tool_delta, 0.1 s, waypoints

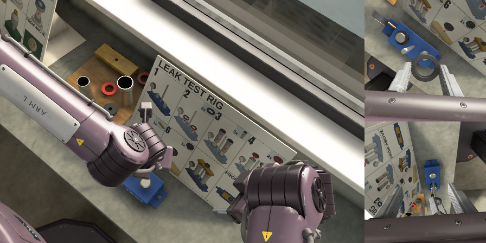R 159 636 160, -26 94 21, -64 0 -77, 75. L -13 747 262, 1 98 21, 100 0 -9, 46. Base. Camera 970, 9 89 44, 100 -10 0

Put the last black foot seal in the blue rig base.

R499499500500500501500 L482502559500499495490 B500501500
